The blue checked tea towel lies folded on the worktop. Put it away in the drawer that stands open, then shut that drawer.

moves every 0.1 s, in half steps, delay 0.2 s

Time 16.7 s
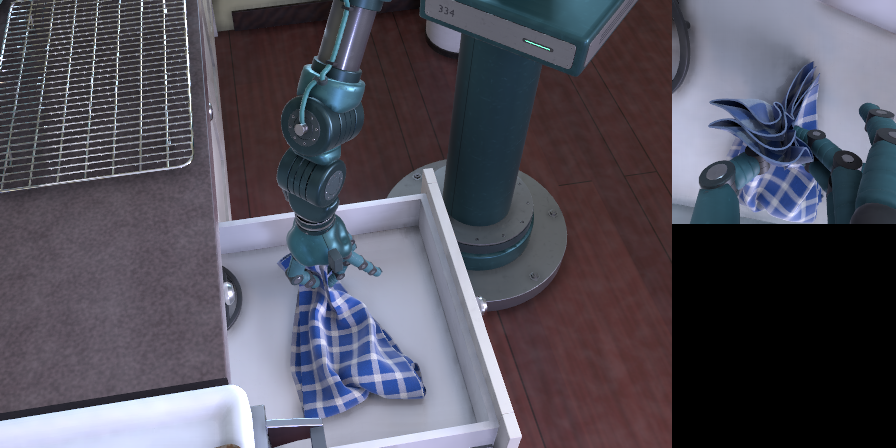C550 R483755434500600500587500549005t500488642i535578645m512512646r488510646l465587641

R496548517
R497548514
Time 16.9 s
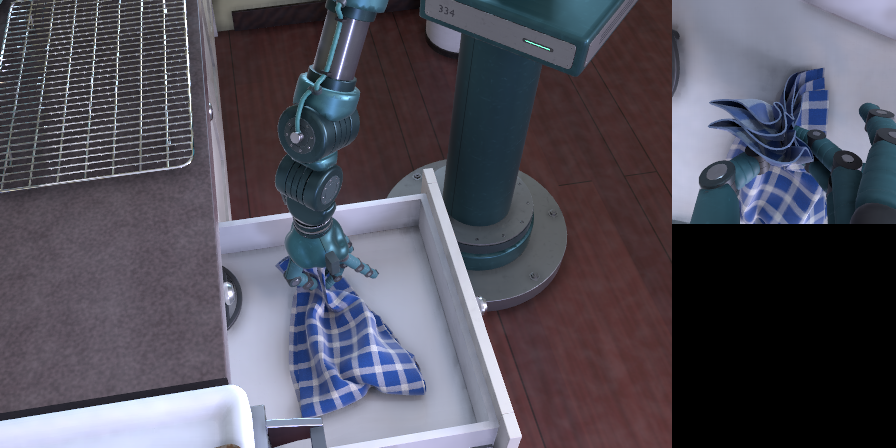C550 R482758436500600500587500549005t500488642i535578645m512512646r488510646l465587641

R496546512
R497540510
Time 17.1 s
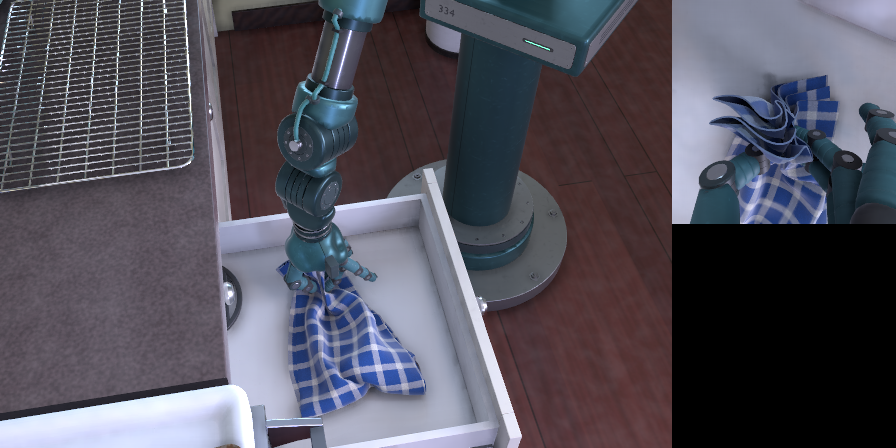C550 R482763438500600500587500549005t500488642i535578645m512512646r488510645l465587641

R500530506
hold
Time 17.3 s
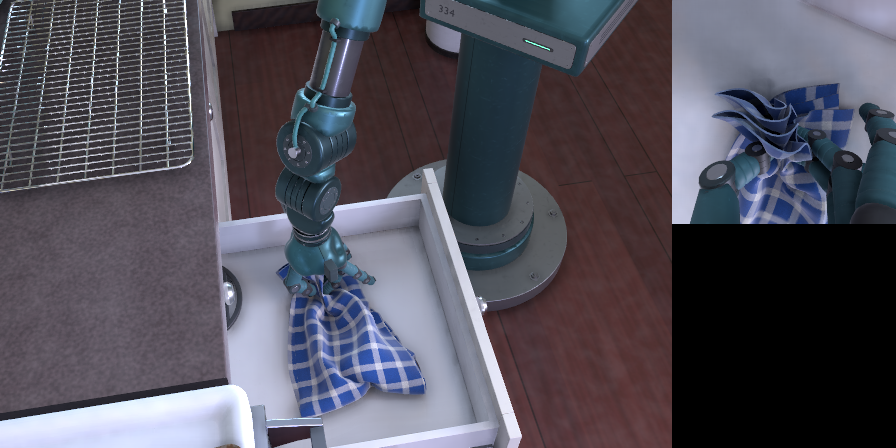C550 R481766439500600500587500549005t500488642i535578645m512513646r488510644l465587641

hold
hold
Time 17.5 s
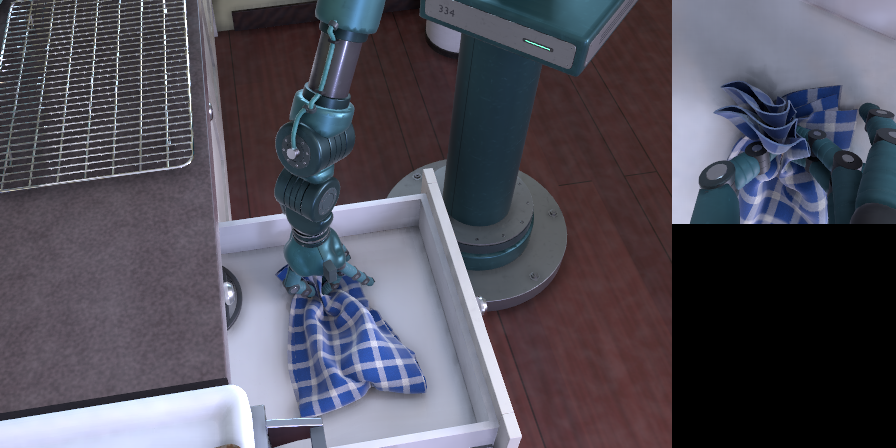C550 R481767439500600499587500549005t500488642i535578645m512513646r488509644l465587641

hold
R502516506
R502508506t500519491m500482492r500485495l500503498
Rt500503501i500506497m500498500r500501503l500504497
Rt500468508i500514492m500532505r500534507l500508494
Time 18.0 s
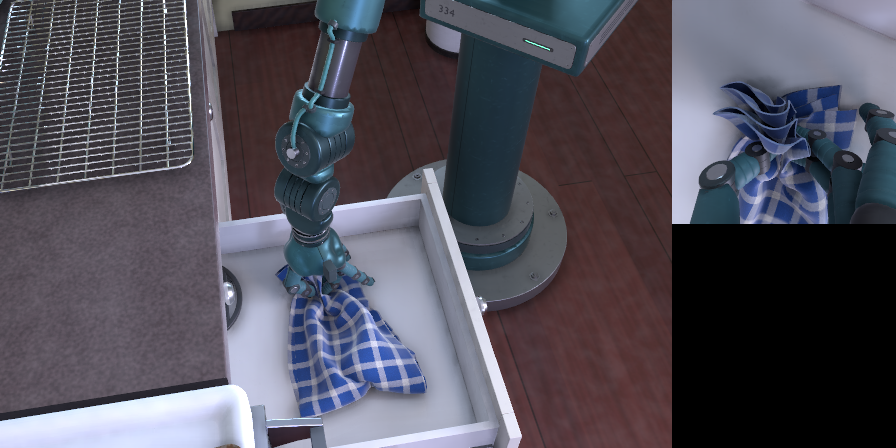C550 R481767439500600499587500549005t500488642i535578645m512512646r488510644l465587641

Rt500445504i500519489m500555501r500550506l500514490
R503508501t500440499i500515490m500554498r500550501
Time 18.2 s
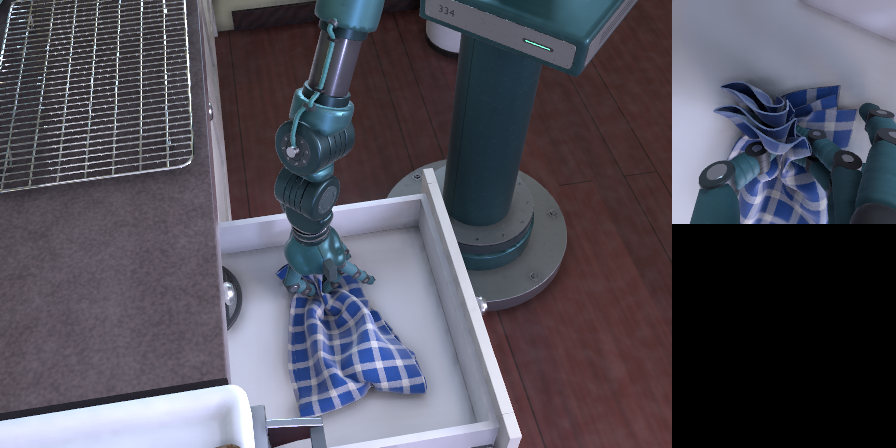C550 R481766439500600499587500549006t500487642i535579644m512513646r488510644l465587641

Rt500449492i500511492m500552491r500552491
Rt500471493i500508494m500534488r500541487l500507494
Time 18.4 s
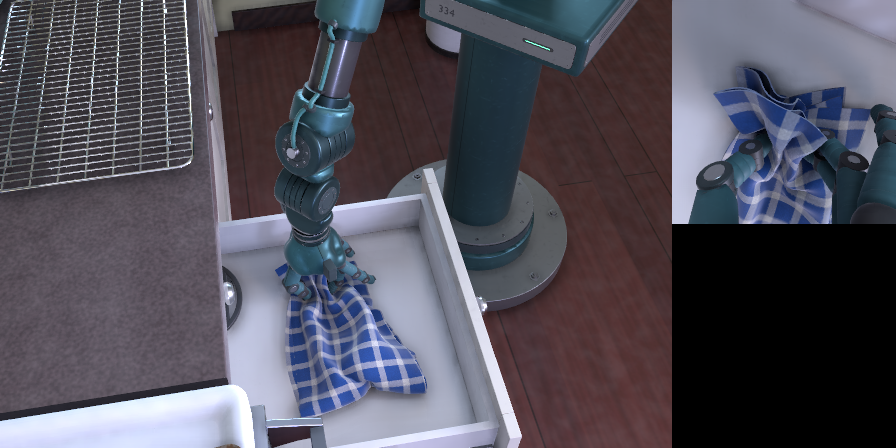C550 R481766439500600500587500549062t500461650i535593637m512543651r488539652l465593637

Rt500481493m500522490r500532487
Rt500492497m500498501r500513494
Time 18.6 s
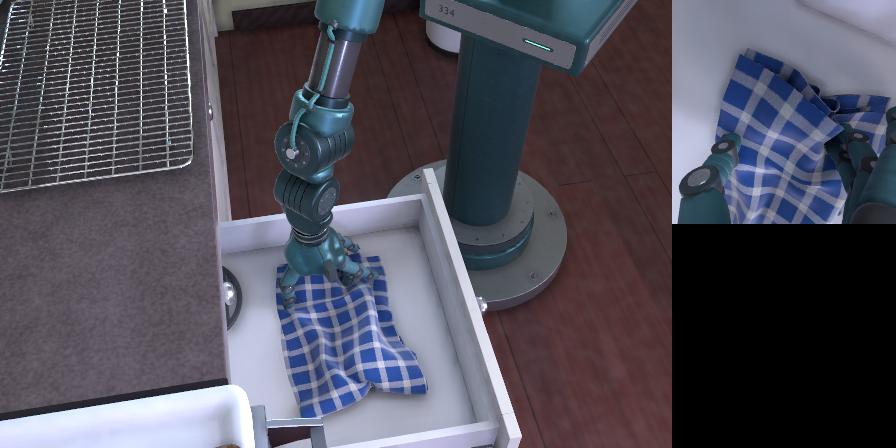C550 R481767439500600500587499549107t500439648i535597633m512567648r488560649l465598633

Rt500499500m500488505r500491504
Rt500502501m500486506r500484507
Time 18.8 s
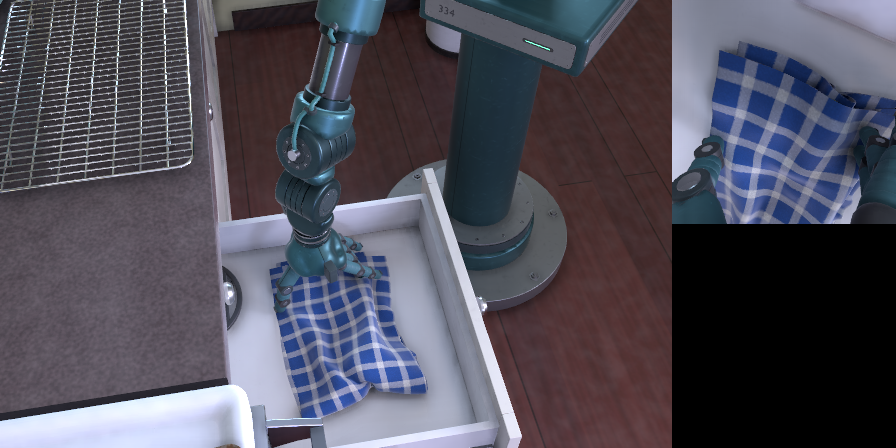C550 R481768439500600500587500549126t500426644i535602630m512584641r488584641l465601631

Rr500485507
R500498500t500502501m500496502
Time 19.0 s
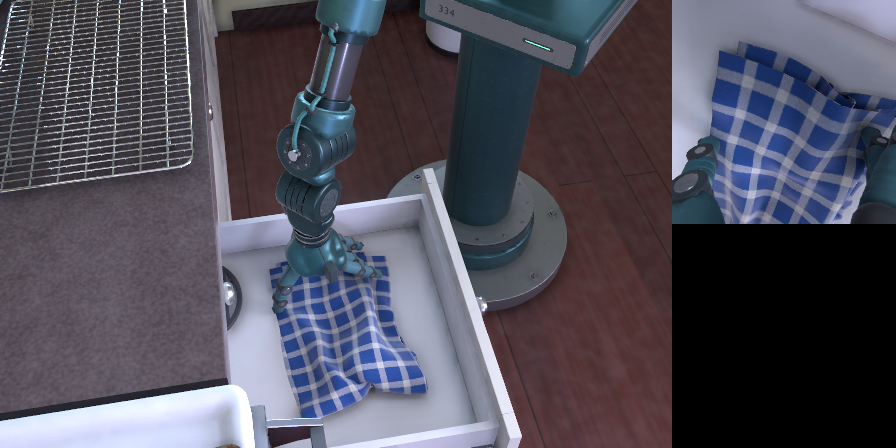C550 R481768439500600500587500549126t500425643i535603629m512577644r488583641l465602629

R500484500r500496502
R499464498
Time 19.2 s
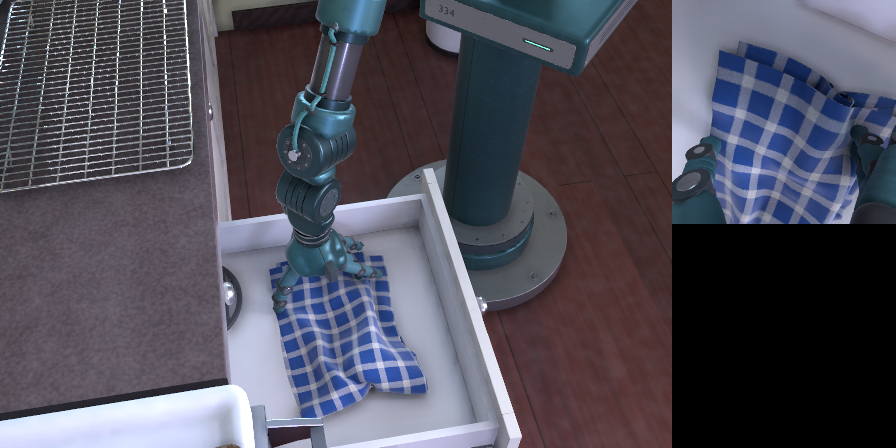C550 R481768439500600500587500549126t500426644i535603629m512572646r488574645l465602629

R501436497
R503416497499502503500
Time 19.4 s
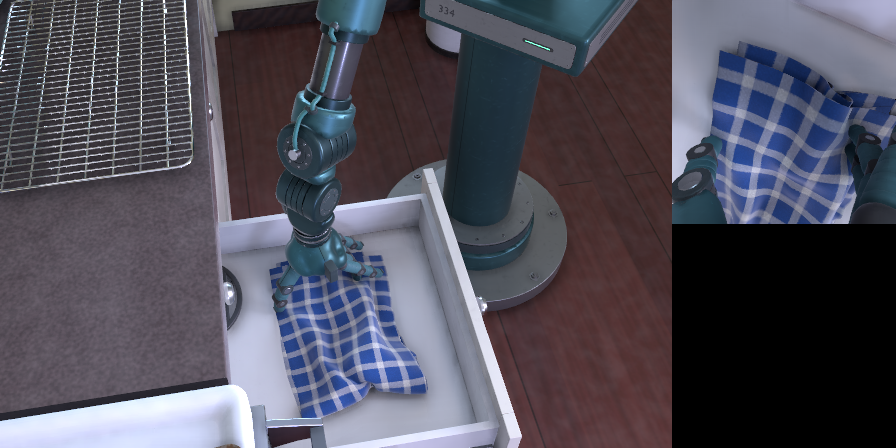C550 R481766439500600500587500549126t500426644i535603629m512571647r488572646l465602629

R509398501500504504500
R517390504498504505500
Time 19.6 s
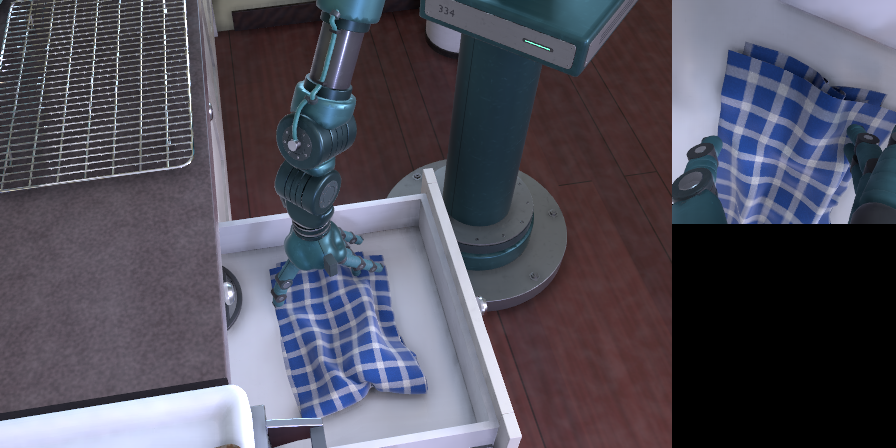C550 R481761439500600500587500549126t500426644i535603629m512571647r488571647l465603629

R536394506496504508500
R558406506497506510500
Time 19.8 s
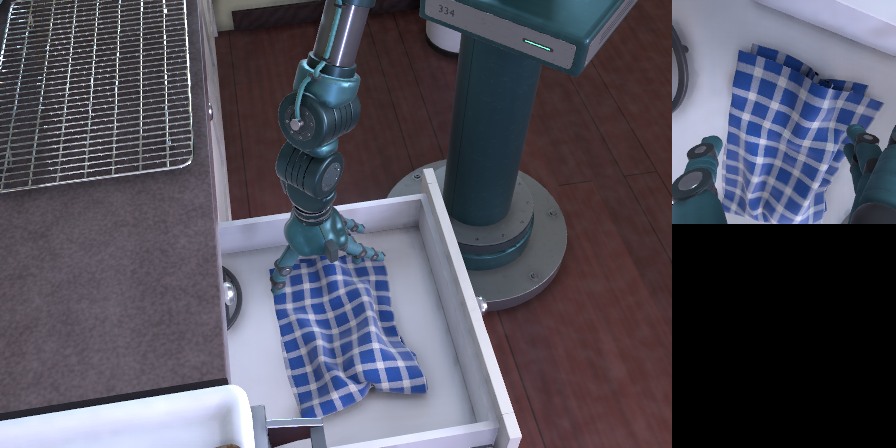C550 R482748439497600499588503547126t500426644i535603629m512571647r488571647l465603629

R588440507498508511500
R611472512497508514500
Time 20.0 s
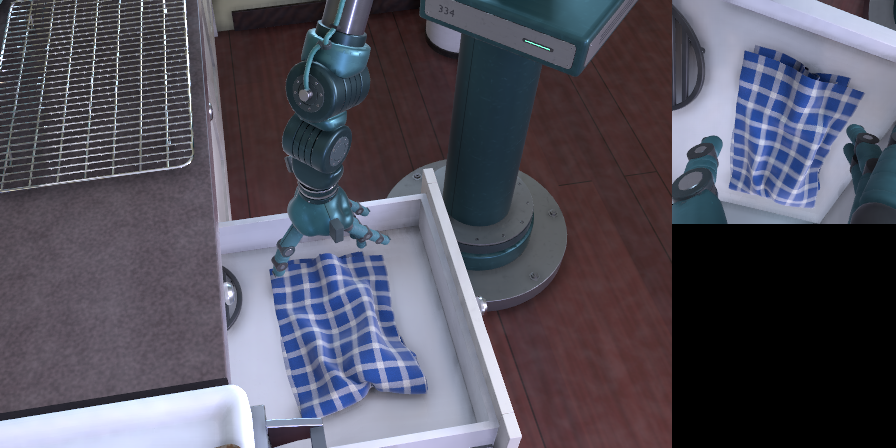C550 R487738440495600497589506546126t500426644i535603629m512571647r488571647l465603629

R623496514497508514500
R619500511497508514500
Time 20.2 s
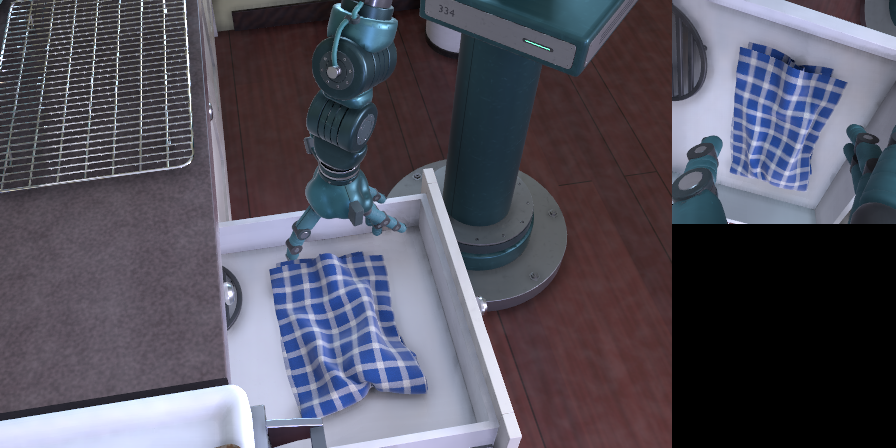C550 R496733441490599497590510543126t500426644i535603629m512571647r488571647l465603629

R619504509496508512500
R621506508496506512500
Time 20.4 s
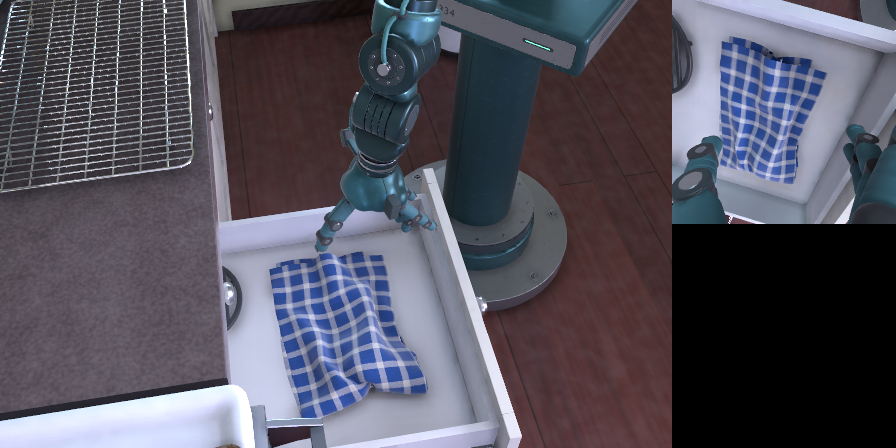C550 R508732442485599496590515540126t500427644i535603629m512571647r488571647l465603629

R623506509496508512500
R625504509497508514500
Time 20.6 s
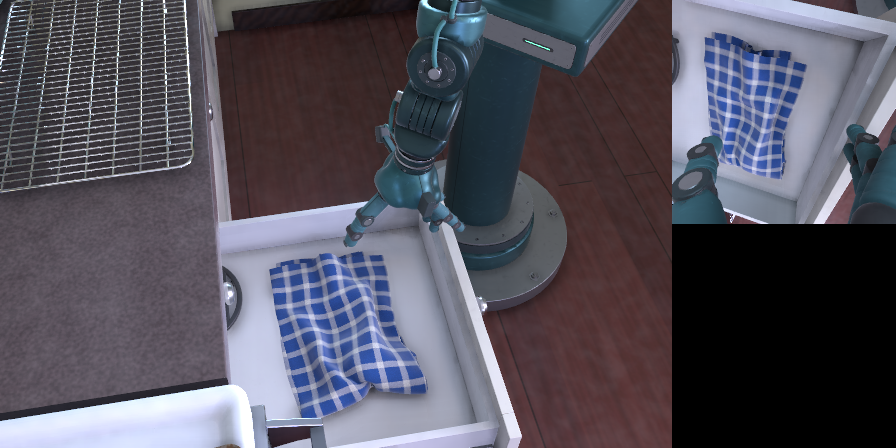C550 R519733443481598494590520538126t500427644i535603629m512571647r488571647l465603629

R627502508497508514500
R629502509497508514500
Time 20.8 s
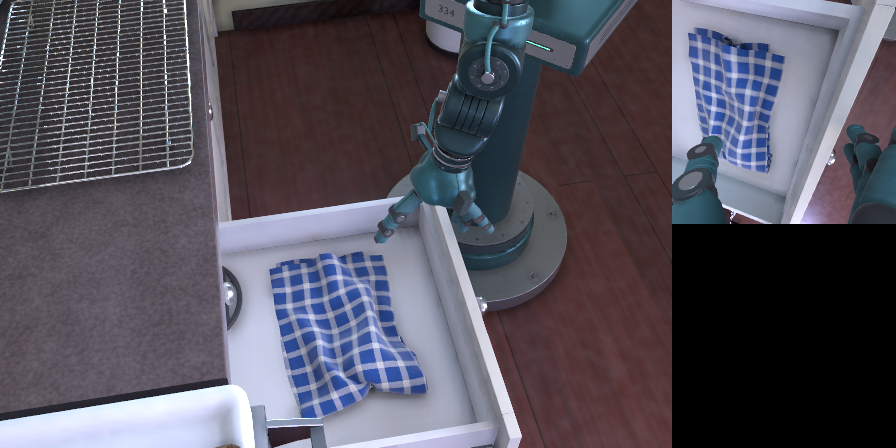C550 R532733444476597493591525535126t500427644i535603629m512571647r488571647l465603629

R629506509494508513500
R622516512495508515500
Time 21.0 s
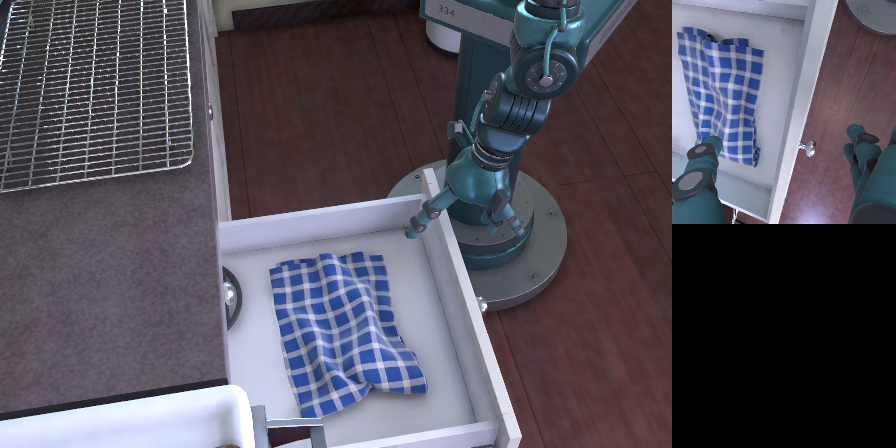C550 R544733445471595493590530532126t500427644i535603629m512571647r488571647l465603629

R597550508496510517500
R569584502494510519500
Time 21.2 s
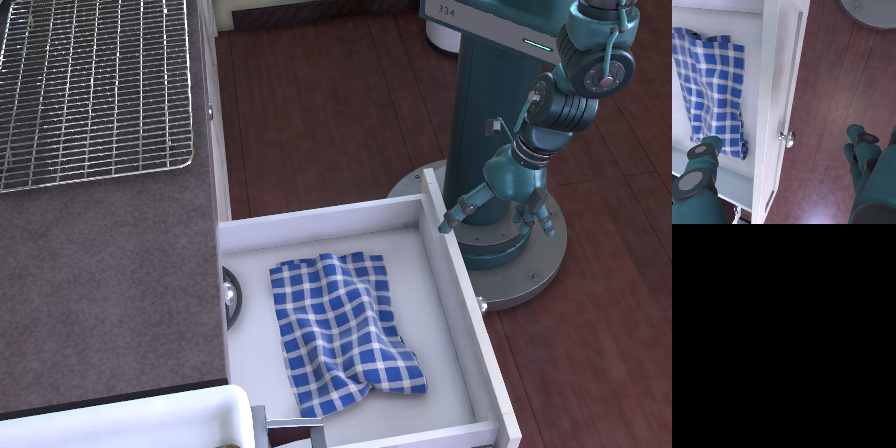C550 R557734446467594492589534529126t500427644i535603629m512571647r488571647l465603629

R536612499494510519500
R515620501494510517500
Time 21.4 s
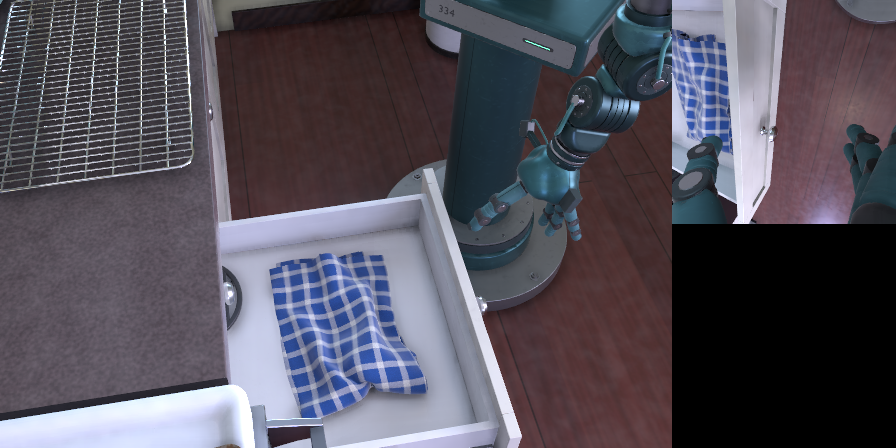C550 R564737447462592492588539526126t500427644i535603629m512571647r488571647l465603629

R500618500494510517500
R497608499494510517500
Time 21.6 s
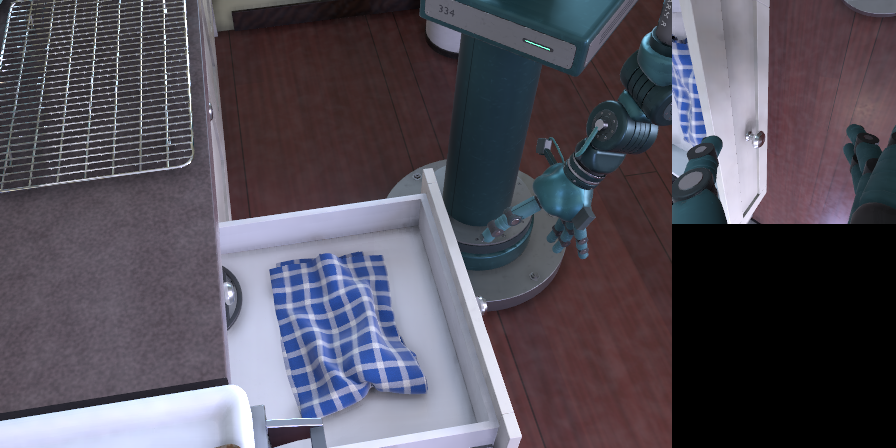C550 R569748447455589491586545522126t500427644i535603629m512571647r488571647l465603629

R497586499494508513500
R496562501495504508500
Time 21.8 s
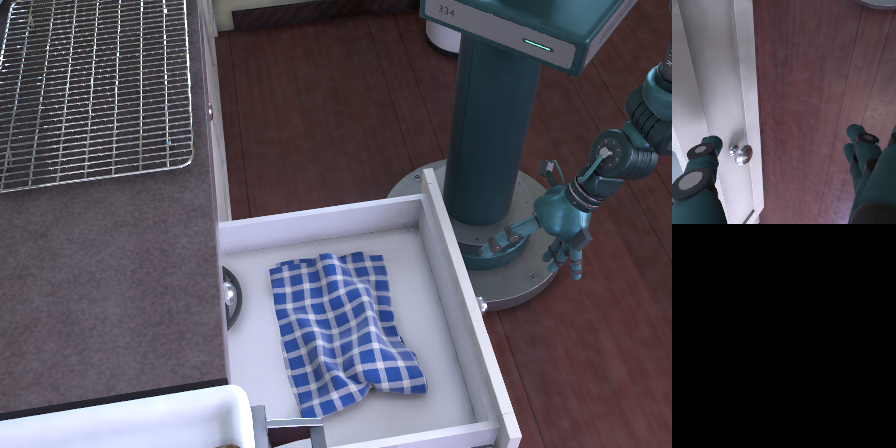C550 R569760447450586491584551518126t500427644i535603629m512571647r488571647l465603629

R498532501
hold
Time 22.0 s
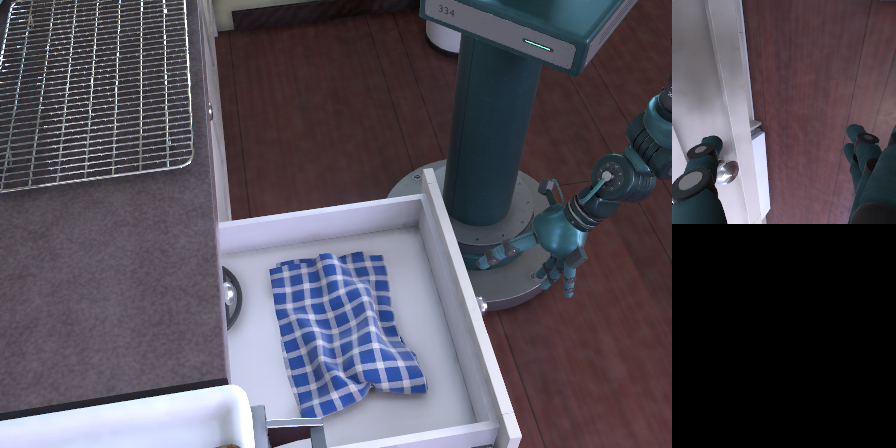C550 R568771447444583491582556513126t500427644i535603629m512571647r488571647l465603629

R500500500500500500500
hold
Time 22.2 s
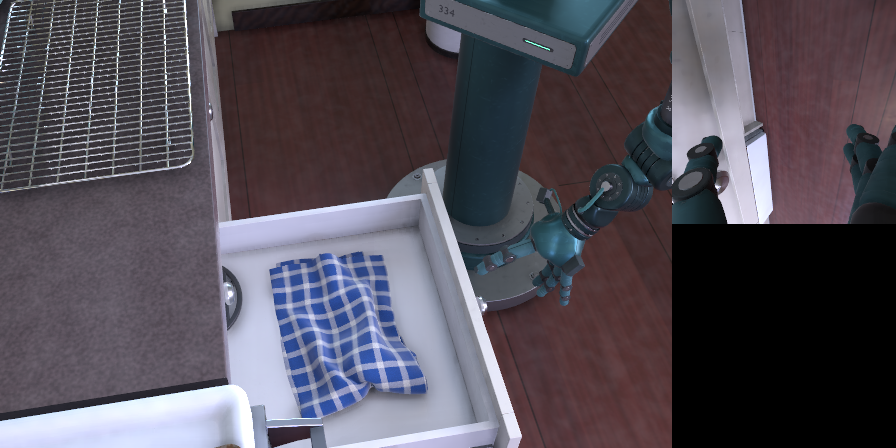C550 R568773447443582491581557513126t500427644i535603629m512571647r488571647l465603629

hold
R477500496
R455500494
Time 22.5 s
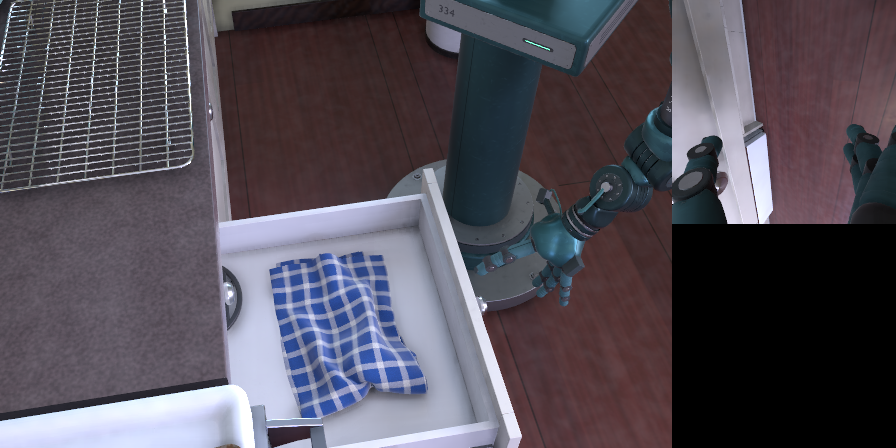C550 R568773447443582491581557513126t500427644i535603629m512571647r488571647l465603629

R444500493
R450500493
